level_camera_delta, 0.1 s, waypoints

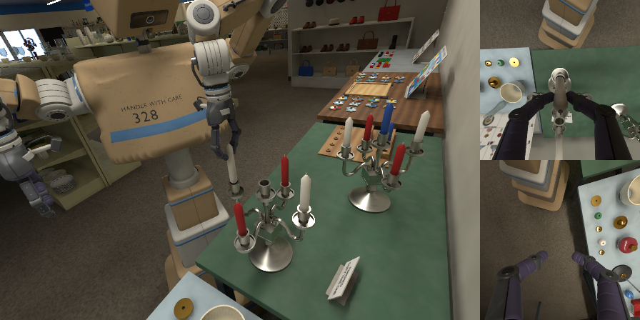R -473 307 387, 0 100 0, 63 0 -78, 38, tips 0 -28 146, 0 27 147. L -68 304 532, 0 100 0, 56 0 83, 15, tips 0 17 145, 0 -15 146. Base. Camera 637, -6 53 85, 99 12 0

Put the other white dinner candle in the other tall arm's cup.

R500500500500500500500t500500500i500500499 L499505500500500500485t500490496i500515494 B500500500
